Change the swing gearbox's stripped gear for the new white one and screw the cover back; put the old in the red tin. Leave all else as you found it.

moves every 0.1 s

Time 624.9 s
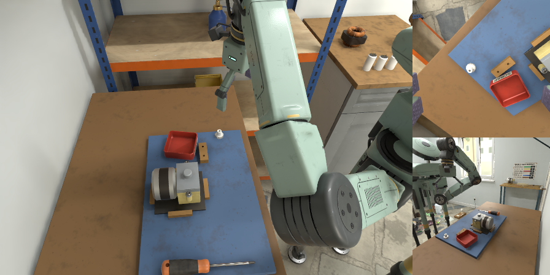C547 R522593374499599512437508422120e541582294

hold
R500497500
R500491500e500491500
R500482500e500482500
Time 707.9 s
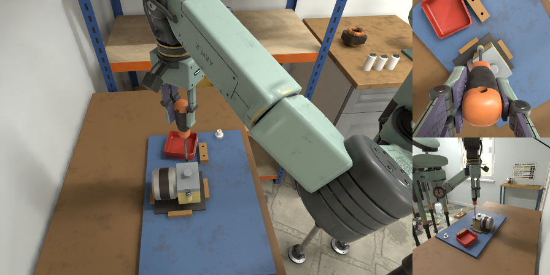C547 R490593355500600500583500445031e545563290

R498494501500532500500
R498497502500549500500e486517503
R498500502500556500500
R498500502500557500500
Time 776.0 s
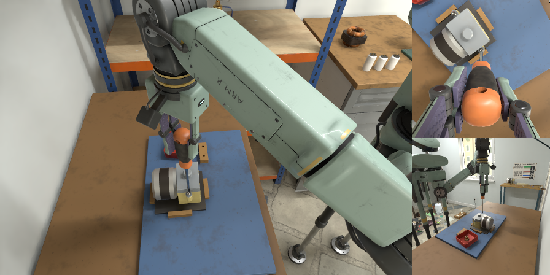C547 R492592332500600500591500459031e557563278

R502501499500446500500e502499499
R502504500500467500500e499505497
R501506500e496509496
R500505500e497507497
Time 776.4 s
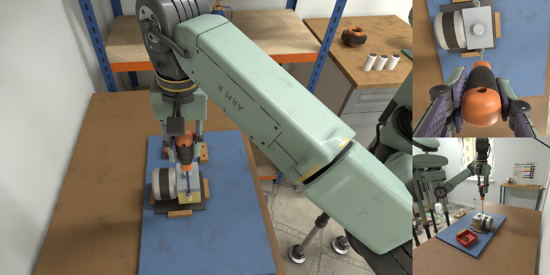C547 R493594332500600500600500499031e557564277

R500503501500504500500
R499502501500524499500
R498502501500547499500e491512500
R497502501500558499500
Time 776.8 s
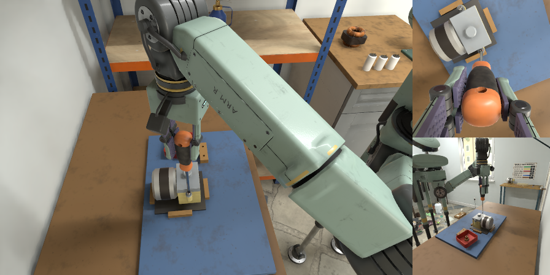C547 R492594333500600499589500454031e554567277

R498502501501560499500
R498502502501559499500e493509500
R499502502501561499500e497503500
R500502503500561500500e499501500
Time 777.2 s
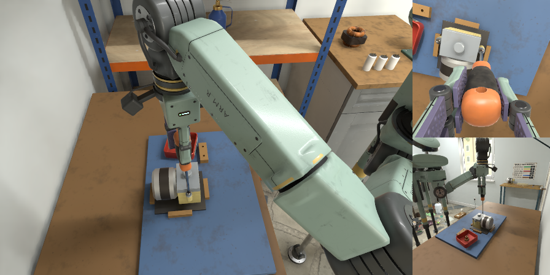C547 R492594333500600500521500402031e551571277

R500502503500560499500e497504501
R500502502500559499500e497503501
R501502502500560499500e500500500
R502502502500561499500e500501499
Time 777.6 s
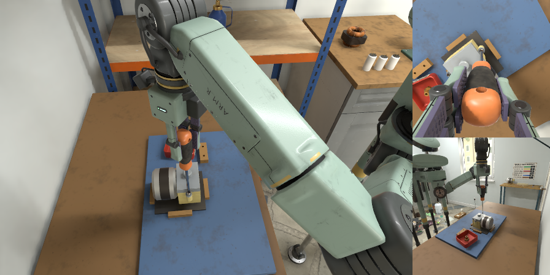C547 R492594335499600500438499421031e550572277

R502502502500561499500e502499499
R502502501500560499500e500502499
R502502500500560499500e501501499
R502502500500560499500e501500499
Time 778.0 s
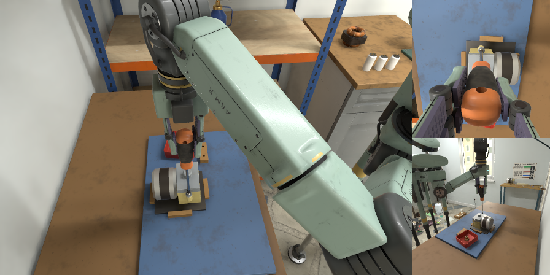C547 R493594335500600500400500499031e551572277

R502502500500561499500e501501498
R502502499500559499500e502500498
R502502498500560499500e501503498
R502502498500560500500e503501497
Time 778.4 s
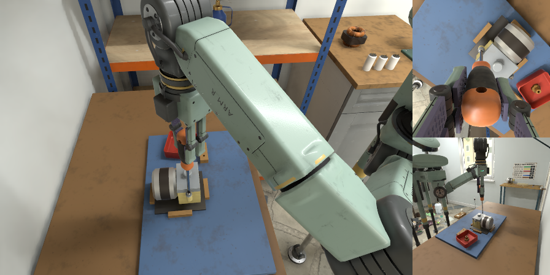C547 R494594334500600500435500576031e551572276

R501502498500561500500e501502498
R501502498500561499500e501502498
R500502498500556499500e500503498
R500502498500534499500
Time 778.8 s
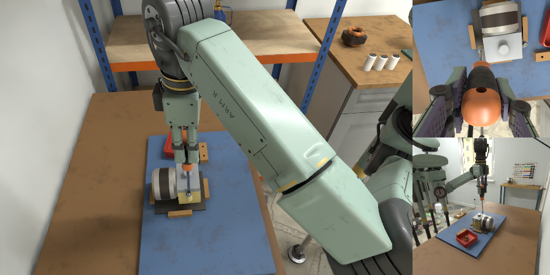C547 R494594334500600500511500599031e552572276

R500502499500513499500e501501499
hold
hold
R500497500500494499500
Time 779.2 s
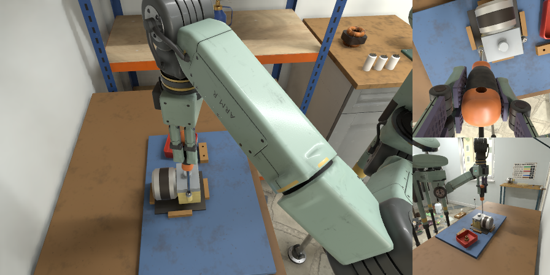C547 R494594333500600500516500599031e552572276

R500493501500485500500
R500494502500468500500
R500497502500452500500
R499499502501445500500e515477504
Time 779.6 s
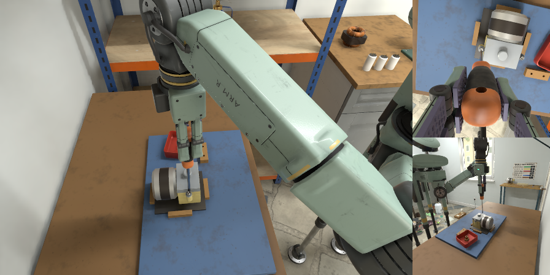C547 R494592334501600500462501592031e554567277

R499500502500443501500e510484503
R499499501500442501500e504493502
R498500502500442500500e499500501
R497500501500442500500e496503501
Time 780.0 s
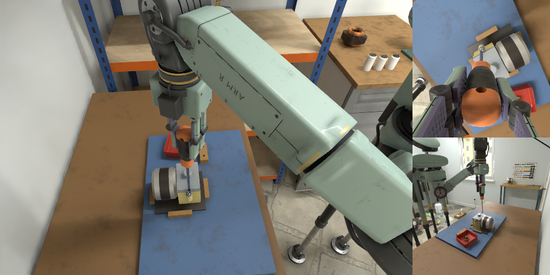C547 R494592335500600500405500531031e557562278

R497500501500442500500e499499502
R497500500500442500500e499500501
R498499499500441500500e498502500
R498500498500442500500e500500500
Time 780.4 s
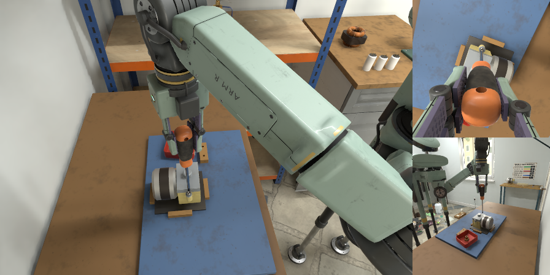C547 R492592335500600500415500448031e556563279

R498500498500441500500e500500500
R498499498500441500500e499501500
R499500498500443500500e501500500
R500500497500442500500e501501499
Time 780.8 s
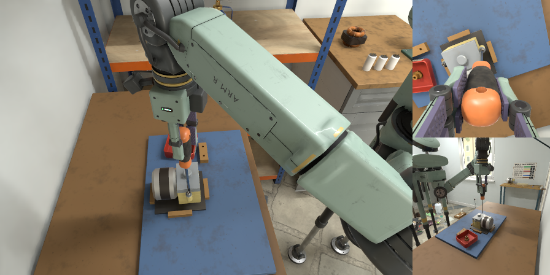C547 R492593334500600500484500401031e556563279

R500499497499441500500e503498499
R500500497499441500500e501499499
R501500498500443500500e500502498
R502500498500443500500e503499498
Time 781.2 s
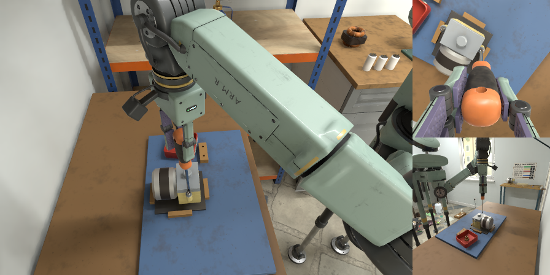C547 R492593333500600500565500424031e556563278

R502499498500443500500e503499499
R503499499500442500500e501501498
R502501500500446500500e501502498
R501504500500466500500
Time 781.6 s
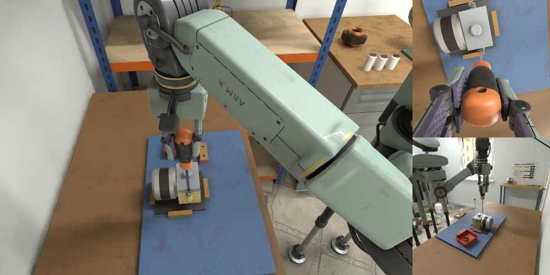C547 R493593332500600500600500494031e557563277

R501506500500488500500
R500505500
R500504500500504500500
R499503500500524499500
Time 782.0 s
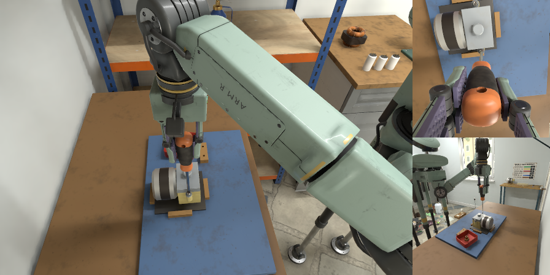C547 R493594332499600500600501492031e558563277

R498502501500547499500
R497502501500557499500
R498502501501560499500
R498502502501560499500e489517499
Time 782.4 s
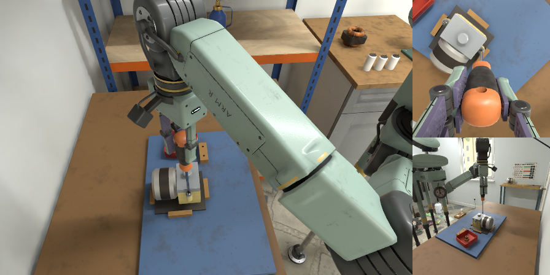C547 R492594333500600500562500421031e552570277

R499502502500560500500e495506500
R500502503500561500500e498501501
R500502503500559499500e499501501
R500502503500560499500e500499501
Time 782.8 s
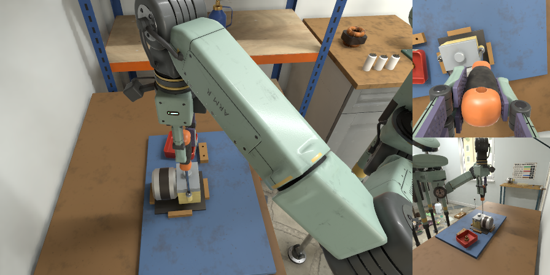C547 R492594334499600499478499402031e551572277

R501502502500561499500e498503500
R501502502501560499500e499502499
R501502502500560499500e498504500
R502502501500561499500e501501499
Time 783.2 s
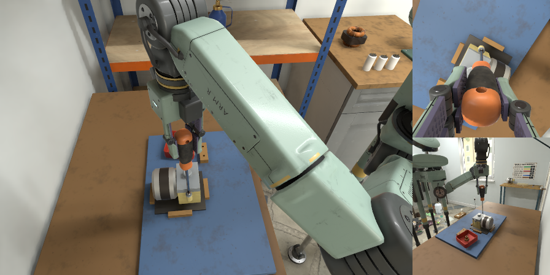C547 R492594335500600500411499455031e550572277

R503502501500561499500e502501498
R503502500500561499500e502501497
R503502500500560499500e502500498
R502502499500561499500e500503498
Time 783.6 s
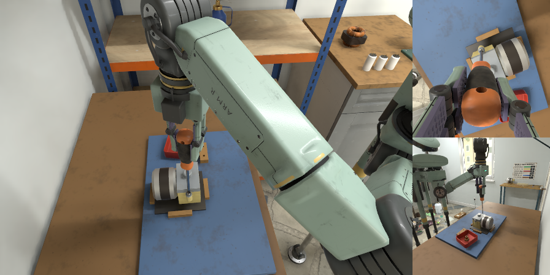C547 R494594335499600500409500541031e551572277

R502502498500560499500e502501498
R502502498500560499500e503499498
R501502498500560499500e502501498
R501502498500561499500e502500498
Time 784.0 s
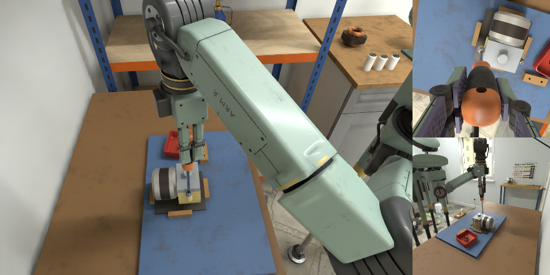C547 R494594334500600500474500597031e552572276

R500502497500555499500e500503498
R500502498500536500500
hold
R500502500500503499500
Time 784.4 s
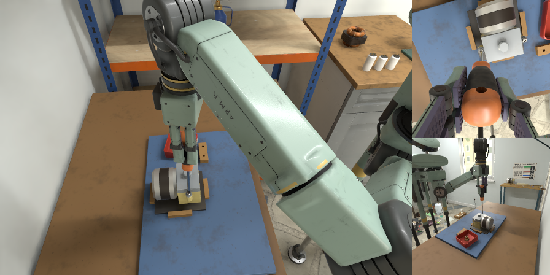C547 R494594333500600500516500599031e551573276

hold
hold
R500497500500494500500
R500493501500486500500
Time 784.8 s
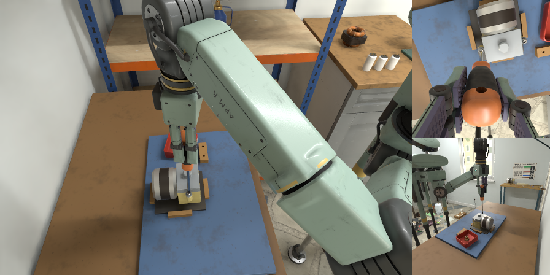C547 R494594333500600500510500599031e552572276

R500494502500468500500
R500497502500451500500e513479504
R499499502501445500500
R499499502501443500500e509486503
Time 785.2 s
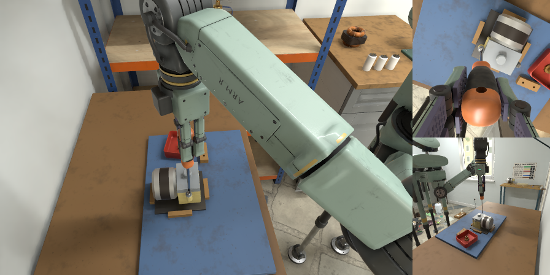C547 R494593334500600500444500583031e556564278

R498500502500442500500e503493502
R498500502500441500500e499499502
R497500501500442500500e499500502
R497500500500443500500e500498502
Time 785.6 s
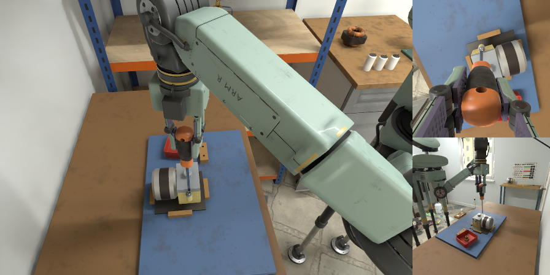C547 R493593335500600500401500510031e556563279

R497500500500442500500e497501501
R498500499499442500500e499500500
R498500498499442500500e500499501
R498499498500442500500e498502500
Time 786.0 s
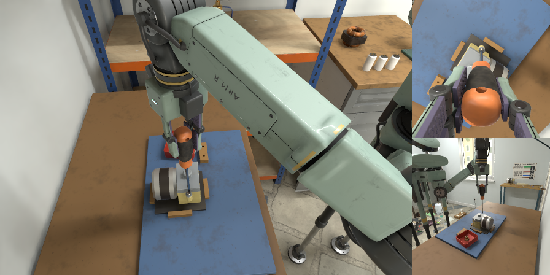C547 R492593335500600500428500431031e556562279

R498499498500442501500e500500500
R499500498500442500500e501499499
R500500498500443500500e502499499
R500500497500441500500e502499499
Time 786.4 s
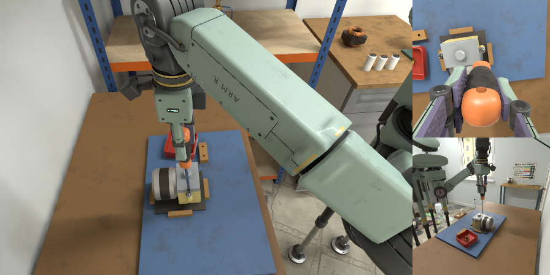C547 R492593334500600500506500400031e556563279

R501500497500442500500e501502498
R501499498500442500500e502500499
R502500498500443500500e502499499
R502500498500443500500e500502498
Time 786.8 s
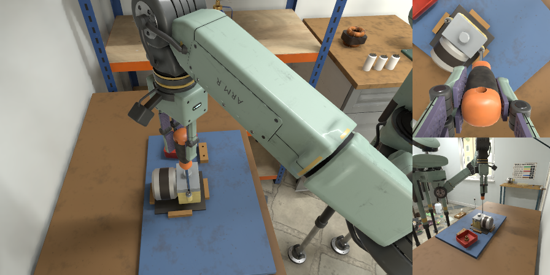C547 R492593333500600500580500440031e557562278

R502500499500442500500e502499499
R502500499500446500500e501500499
R502503500500467500500
R501506500500487500500
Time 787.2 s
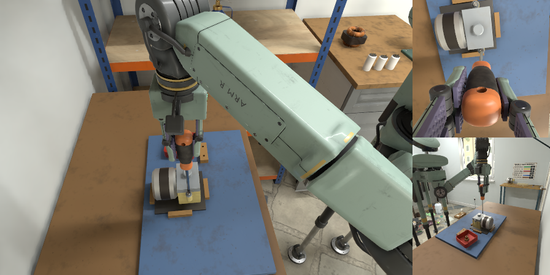C547 R493594332500600500600500498031e558563277

R500506500
R500503500500504500500
R499502500500525500500e491513498
R498502501500547499500e488516498
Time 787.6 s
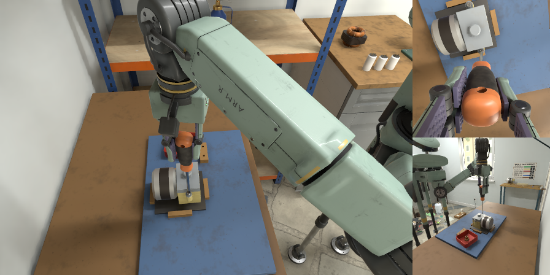C547 R493594332499600500597500474031e557565276

R497502501500557499500
R498502502501559499500
R498502502501561499500e490515500
R498502502500561499500e494507501
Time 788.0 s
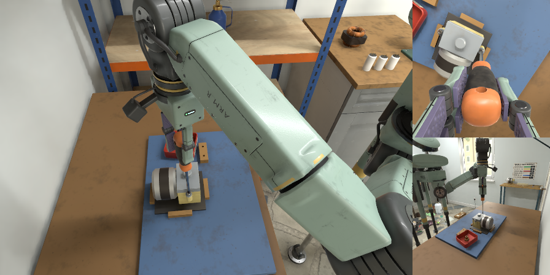C547 R492594333500600500542500409031e551571277

R499502503500559500500e497504500
R500502503500559500500e498503500
R500502502501560500500e500500500
R501502502501561499500e499502500
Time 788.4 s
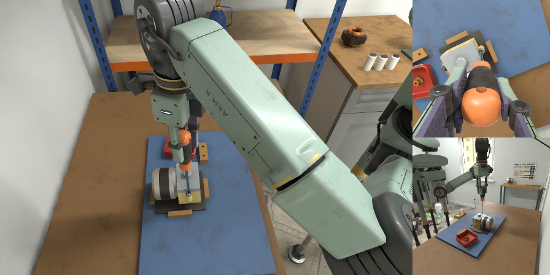C547 R492595334500600500457500410031e551572277

R501502502500559500500e500500500
R502502503500560500500e500500500
R502502502500560499500e501501499
R502502501500560499500e501500499
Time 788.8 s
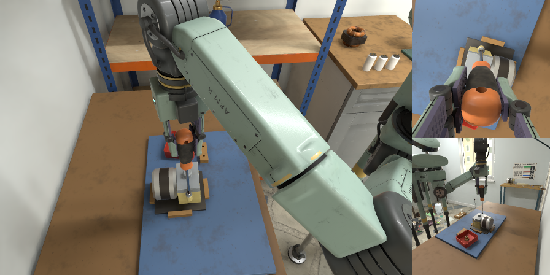C547 R493595335500600499403500476031e551571277

R503502500501560499500e500503498
R503502500501561499500e502501497
R503502499500561499500e500503498
R502502499500559499500e501502498
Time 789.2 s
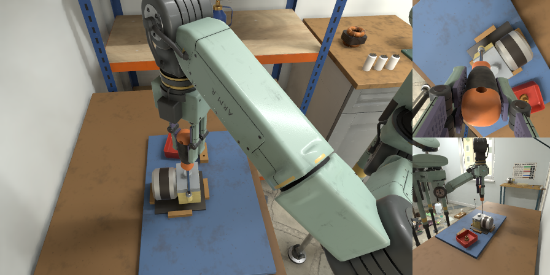C547 R494595335499600500420500560031e551572276

R502502498500561499500e502501498
R501502498500560499500e501502498
R501502497500561499500e502501498
R500502497500555499500e500503498
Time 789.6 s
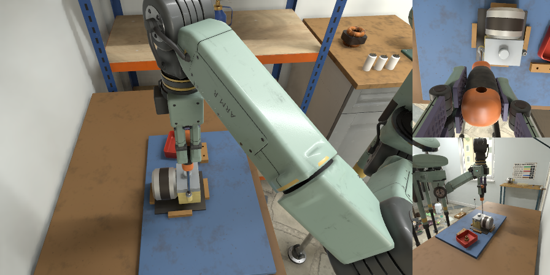C547 R494595334500600500496500600031e552572276

R500502498501535499500
R500502500500513499500
hold
hold
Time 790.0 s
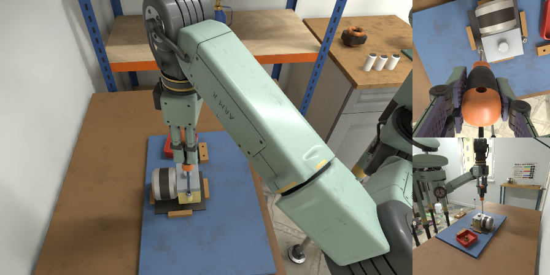C547 R494595334500600499516501599031e551573276

R500497500501495499500
R500493500501486499500
R500494502500468500500
R500497503500452500500
